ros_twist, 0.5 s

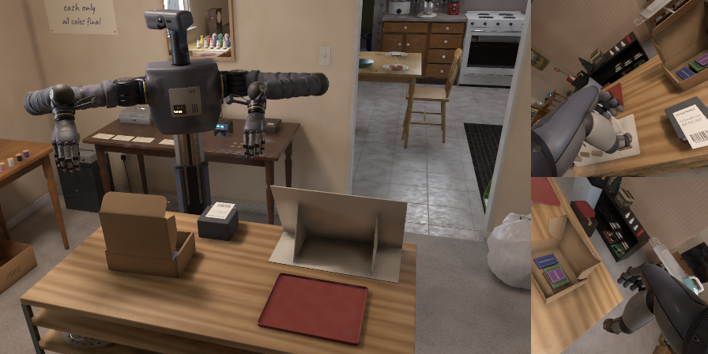R 523 -372 341, 0 0 -100, 100 6 0, 70, tips 15 4 125, 21 89 125, 4 89 125, -13 90 122, -27 89 109. L 499 195 305, 14 -4 -99, -94 31 -14, 41, tips 15 -19 124, 21 -75 125, 4 -75 125, -12 -76 122, -28 -77 109. Base. Camera 2014 -45 945, -89 17 -43, 20 98 -3

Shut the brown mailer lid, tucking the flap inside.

right_twist: {linear: {x: 0.035, y: 0.033, z: -0.016}, angular: {x: 0.00, y: 0.01, z: -0.12}}
right_gripper: {position: 0.086}
right_thumb: {thumb_x: 0.000, thumb_y: -0.019, thumb_z: -0.001}
right_index: {index_x: 0.000, index_y: 0.015, index_z: 0.000}
right_middle: {middle_x: 0.000, middle_y: 0.019, middle_z: 0.000}
right_ring: {ring_x: 0.000, ring_y: 0.020, ring_z: 0.000}
right_little: {little_x: 0.000, little_y: 0.012, little_z: -0.005}
left_twist: {linear: {x: 0.028, y: -0.045, z: -0.036}, angular: {x: -0.03, y: 0.03, z: 0.00}}
left_gripper: {position: 0.055}
left_thumb: {thumb_x: 0.000, thumb_y: 0.017, thumb_z: 0.000}
left_index: {index_x: 0.000, index_y: -0.018, index_z: 0.000}
left_middle: {middle_x: 0.000, middle_y: -0.017, middle_z: 0.000}
left_ring: {ring_x: 0.000, ring_y: -0.017, ring_z: 0.000}
left_little: {little_x: -0.001, little_y: -0.016, little_z: 0.001}
cmd_vel: {linear: {x: 0.000, y: 0.000}, angular: {z: 0.002}}
